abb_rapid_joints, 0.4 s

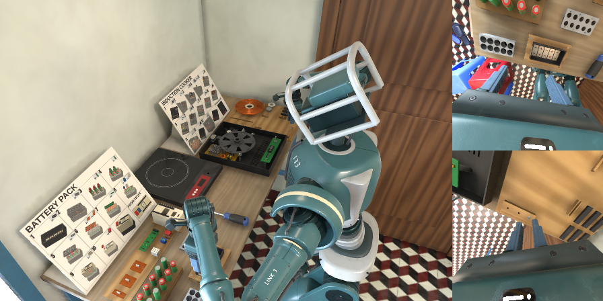R joints 30 103 -55 91 -78 66 -50, 301 -602 871, 0 0 -100, 64 -77 0, 20. L joints 63 81 -54 134 -87 99 52, 312 312 970, 0 -1 -100, 1 -100 1, 80. Torso joints 374. Base. Camera -23 805 1856, 34 -69 -64, -91 -41 -4
T_ROB_R: MoveAbsJ [29.8,102.5,-55.1,91.1,-78.4,65.7,-49.7], vmax, fine, tool0;
T_ROB_R: g_MoveTo 19.6;
T_ROB_L: MoveAbsJ [62.5,81.2,-54.2,133.6,-86.8,98.7,51.9], vmax, fine, tool0;
T_ROB_L: g_MoveTo 80.0;
Set_torso [374.0];
Set_base [0.0,0.0,0.0];

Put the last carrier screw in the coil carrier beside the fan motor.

T_ROB_R: MoveAbsJ [29.3,101.6,-56.0,90.2,-78.9,64.4,-51.9], vmax, fine, tool0;
